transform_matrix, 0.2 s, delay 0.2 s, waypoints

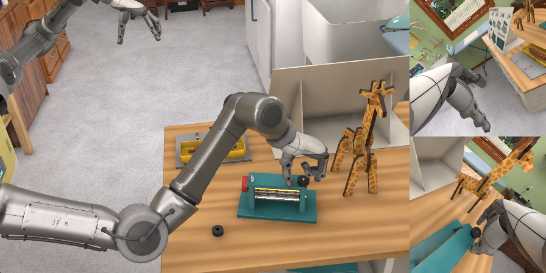R 817 -167 108, -2 1 -100, 100 -1 -2, 32, tips 13 18 134, 16 84 136, 7 47 80, -11 44 71. L 490 464 266, 0 0 -100, -100 0 0, 104, tips 9 10 133, 25 -112 135, 6 -113 135, -11 -113 131. Camera 510 -903 758, 10 83 -55, 98 -17 -8
right matrix: 0.008 1.000 -0.018 0.817 1.000 -0.008 0.013 -0.167 0.013 -0.018 -1.000 0.108; gripper: 0.032; thumb: 0.013 0.018 0.134; index: 0.016 0.084 0.136; middle: 0.007 0.047 0.080; ring: -0.011 0.044 0.071
left matrix: 0.000 -1.000 -0.002 0.490 -1.000 0.000 -0.002 0.464 0.002 0.002 -1.000 0.266; gripper: 0.104; thumb: 0.009 0.010 0.133; index: 0.025 -0.112 0.135; middle: 0.006 -0.113 0.135; ring: -0.011 -0.113 0.131

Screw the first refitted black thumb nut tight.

right matrix: 0.011 1.000 -0.018 0.815 1.000 -0.011 0.016 -0.167 0.016 -0.018 -1.000 0.109; gripper: 0.030; thumb: 0.014 0.019 0.134; index: 0.016 0.081 0.136; middle: 0.007 0.047 0.081; ring: -0.011 0.043 0.071
left matrix: 0.001 -1.000 -0.001 0.490 -1.000 -0.001 -0.001 0.464 0.001 0.001 -1.000 0.266
